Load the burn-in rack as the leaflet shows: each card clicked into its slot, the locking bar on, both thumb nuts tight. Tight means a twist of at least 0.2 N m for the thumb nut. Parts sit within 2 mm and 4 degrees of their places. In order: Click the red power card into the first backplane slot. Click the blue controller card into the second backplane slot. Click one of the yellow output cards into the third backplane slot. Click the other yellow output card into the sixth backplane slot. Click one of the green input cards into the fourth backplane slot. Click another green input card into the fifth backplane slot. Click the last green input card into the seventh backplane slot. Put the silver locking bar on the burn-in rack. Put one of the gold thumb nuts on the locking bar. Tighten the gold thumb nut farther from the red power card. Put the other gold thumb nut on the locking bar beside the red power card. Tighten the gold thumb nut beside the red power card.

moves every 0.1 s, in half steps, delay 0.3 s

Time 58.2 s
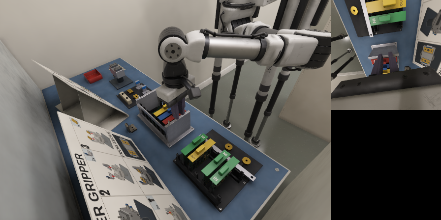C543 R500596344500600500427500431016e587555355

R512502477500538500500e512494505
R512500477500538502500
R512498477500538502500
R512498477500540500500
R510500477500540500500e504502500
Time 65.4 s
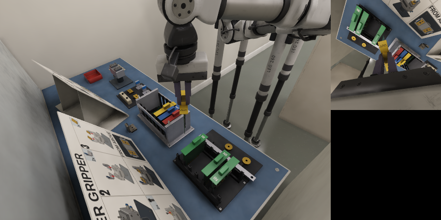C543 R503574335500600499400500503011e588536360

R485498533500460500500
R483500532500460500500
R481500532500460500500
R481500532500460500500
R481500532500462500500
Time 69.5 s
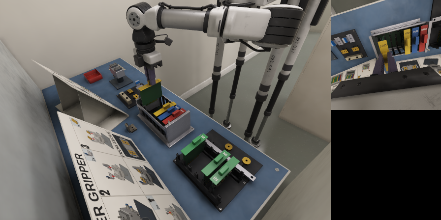C543 R475589384497600497562500421011e562539357

R502504502
R504502504
R502502502
R500502500
R498504500502500496500
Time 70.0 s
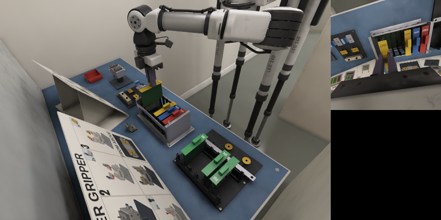C543 R476591384497600497562500421011e563540356

R498506498504500496500
R496508498504500496500
R496508496502500496500
R496510498502500496500
R498512498
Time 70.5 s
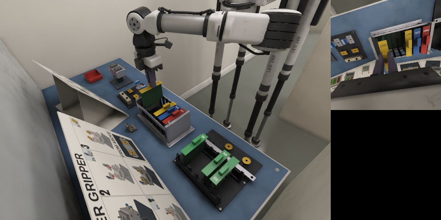C543 R476592384498600499562500421011e562541356

R498512500
R500510500
R500510500
R500512498
R500512498
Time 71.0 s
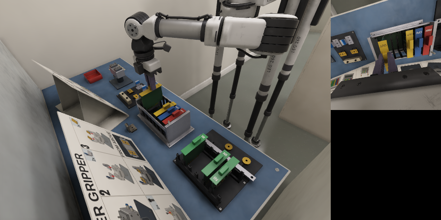C543 R475595384500600501562500421011e561543356

R498514498
R498514500
R498512500
R498510498
R498510498
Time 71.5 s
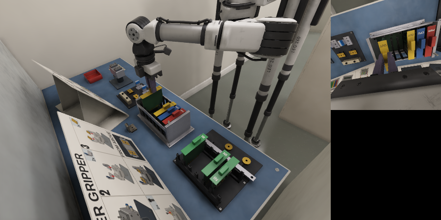C543 R475598383500600501562501421011e561545355

R498512498
R498512500
R498512500
R498512500
R498512498
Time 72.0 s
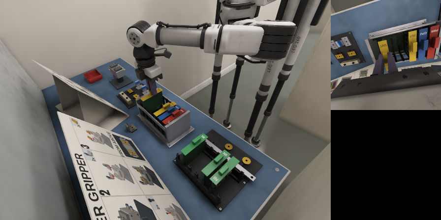C543 R475601383501600501562500421011e561546355

R498512498
R498512498
R498512498
hold
hold
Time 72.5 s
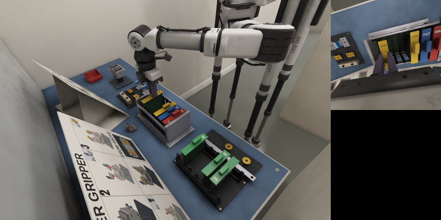C543 R475604384501600501562500421011e560548354

hold
R498502498
R498506498
R498508498
R498510498
R498512498
R498514498
